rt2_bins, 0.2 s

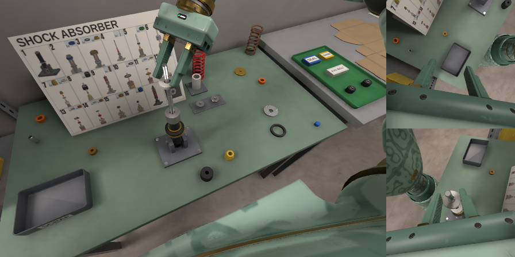R 439 -85 314, -38 61 -70, 85 53 0, 35. L 454 327 364, 11 -33 -94, -96 -29 0, 56. Camera 163 -27 544, 50 -21 -84, -39 -92 0

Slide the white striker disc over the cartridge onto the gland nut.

0 128 129 109 128 128 128 198 128 128 128 128 128 128 124
